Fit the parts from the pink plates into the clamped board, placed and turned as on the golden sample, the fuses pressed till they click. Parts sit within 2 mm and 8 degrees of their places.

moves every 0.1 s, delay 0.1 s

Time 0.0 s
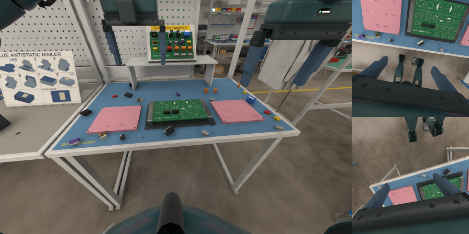C539 R552525310500600500400500497110e601480254 L475522336500600500600500503110e422500295

hold
R500498500 L500498500
R500492500e500491500 L500492500e500491500
R500483500e500482500 L500483500e499483500
R500477500e500478500 L500477499e500478500
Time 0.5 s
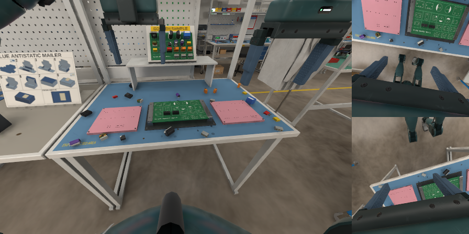C539 R552525310500600500400500497110e601481254 L475521336500600500600500503110e422501295

R500474500e499478500 L500474500e502477499
R500475500e499478500 L500475500e502477499
R500478500e500479500 L500478500e501479500
R500481500e500480500 L500480500e500480500
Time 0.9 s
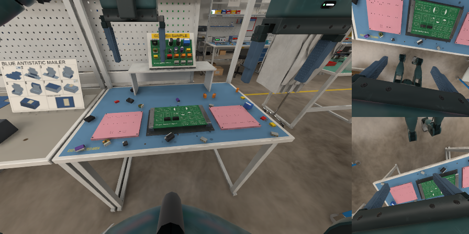C539 R552523310500600500400500497110e600481254 L475520336500600500600500503110e423501294

R500481500e500480500 L500480500e500480500
R500482500e500480500 L500482500e499480500
R500486500e502481501 L500487500e497483501
hold
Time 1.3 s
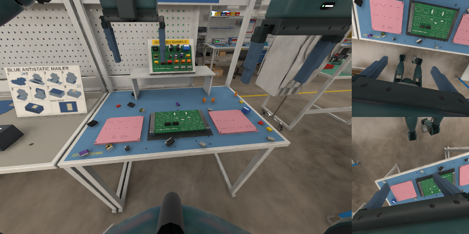C539 R552524310500600500400500497110e600481254 L475521336500600500600500503110e423501294

hold
L500500501
hold
hold
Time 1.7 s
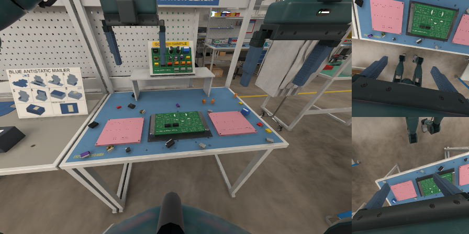C539 R552525310500600500400500497110e601480255 L475522336500600500600500503110e422500295

B501500500
B507496502
B519490506
B533483511
